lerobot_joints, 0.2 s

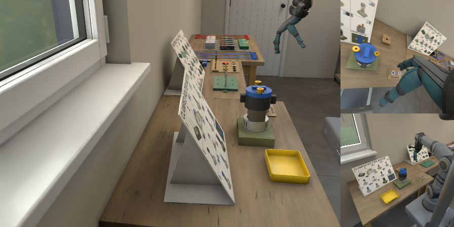R joints 28 -18 11 103 -4 80 20, 345 -73 322, -29 18 -94, 75 -57 -34, 81, tips 13 -10 103, 18 89 104, 3 90 105. Torso joints 573. Base. Camera 572 1120 575, 16 -90 -40, -99 -17 -1
{"j1.pos": 27.8, "j2.pos": -18.2, "j3.pos": 11.2, "j4.pos": 102.6, "j5.pos": -3.8, "j6.pos": 79.7, "j7.pos": 19.6, "grip.pos": 100, "thumb_x.pos": 12.6, "thumb_y.pos": -10.3, "thumb_z.pos": 103.3, "index_x.pos": 17.8, "index_y.pos": 89.0, "index_z.pos": 104.3, "middle_x.pos": 3.4, "middle_y.pos": 89.6, "middle_z.pos": 105.3, "t1.pos": 572.7, "forward.pos": 0.0, "left.pos": 0.0, "turn_left.pos": 0.0}

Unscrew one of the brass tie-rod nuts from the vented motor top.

{"j1.pos": 21.3, "j2.pos": -15.0, "j3.pos": 17.3, "j4.pos": 104.0, "j5.pos": -15.8, "j6.pos": 78.6, "j7.pos": 46.5, "grip.pos": 100, "thumb_x.pos": 12.6, "thumb_y.pos": -10.3, "thumb_z.pos": 103.3, "index_x.pos": 17.8, "index_y.pos": 89.0, "index_z.pos": 104.3, "middle_x.pos": 3.4, "middle_y.pos": 89.6, "middle_z.pos": 105.3, "t1.pos": 573.4, "forward.pos": 0.0, "left.pos": -0.1, "turn_left.pos": 0.0}
